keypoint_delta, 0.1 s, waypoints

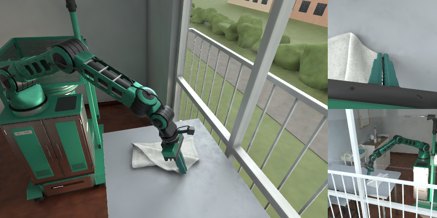R 113 677 527, 36 93 -11, -29 0 -96, 3. Camera 1423, 3 57 82, 100 -5 0

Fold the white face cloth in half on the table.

R504458523497500497499501505
